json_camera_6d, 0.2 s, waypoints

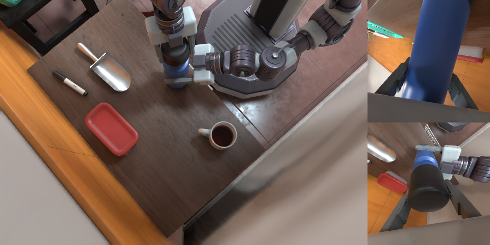R -20 -176 945, 8 40 91, 96 -27 4, 71. L -47 -163 1101, -94 4 35, -2 99 -15, 72. Camera 1178, 0 -15 -99
{"right": {"position": [-0.020, -0.176, 0.945], "rotation": [-0.265, -0.873, 0.409, 0.961, -0.275, 0.035], "gripper": 0.071}, "left": {"position": [-0.047, -0.163, 1.101], "rotation": [0.347, 0.143, 0.927, -0.016, 0.989, -0.147], "gripper": 0.072}}

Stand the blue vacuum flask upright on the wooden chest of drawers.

{"right": {"position": [-0.020, -0.175, 0.951], "rotation": [-0.265, -0.873, 0.409, 0.961, -0.275, 0.035], "gripper": 0.062}, "left": {"position": [-0.047, -0.163, 1.100], "rotation": [0.347, 0.143, 0.927, -0.016, 0.989, -0.147], "gripper": 0.063}}
